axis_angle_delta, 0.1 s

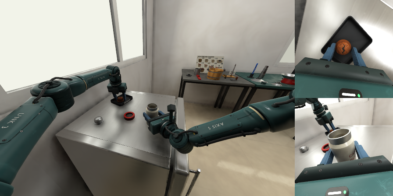R 515 73 905, 79 59 -14, 60 -80 0, 60. L 681 319 876, 24 3 -97, 12 -99 0, 52. Base. Camera 119 17 1207, 87 17 -47, 19 -98 0

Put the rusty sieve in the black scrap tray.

right position: 0.0 0.0 0.0; gripper: 5.0
left position: 0.0 0.0 0.8
base: 0.0 0.0 0.0
